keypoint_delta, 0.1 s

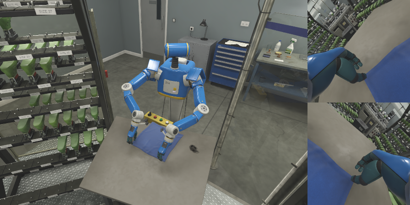R -170 1063 919, 0 100 0, -54 0 -84, 25, tips 15 27 125, 21 67 126, 4 66 125. L 58 1062 772, 0 100 0, 54 0 84, 25, tips 15 -27 124, 21 -67 125, 4 -67 125. Base. Camera 1116, 0 59 81, 100 0 0

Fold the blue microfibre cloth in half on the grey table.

R502523500500499500500499499t500500500m500499500 L499523502499499499499500499t500500500i500501500m500500500
